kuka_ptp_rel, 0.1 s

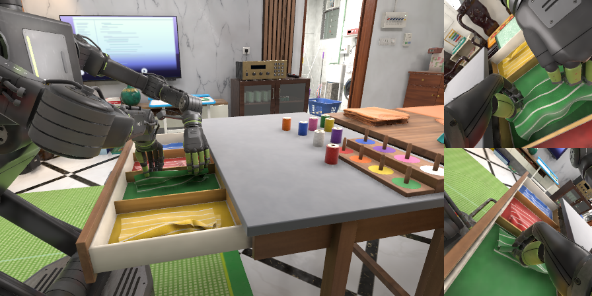R joints 68 25 -103 113 68 -42 -9, 287 53 696, 0 0 -100, -16 99 0, 0, tips 15 43 123, 21 56 126, 4 55 124, -13 51 122, -27 53 109. L joints 55 40 -76 99 81 -51 -32, 429 73 697, 0 0 -100, -16 99 0, 0, tips 15 -41 124, 21 -55 125, 4 -56 125, -12 -50 122, -28 -52 109. Torso joints 312. Base. Camera 521 -692 1041, 1 94 -33, 100 -2 -2

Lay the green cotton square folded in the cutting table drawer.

R: PTP_REL {A1 -0.06, A2 0.64, A3 -0.19, A4 0.07, A5 0.26, A6 0.31, A7 -0.70}
L: PTP_REL {A1 -0.10, A2 -0.76, A3 -0.14, A4 -0.56, A5 -0.43, A6 0.13, A7 0.23}
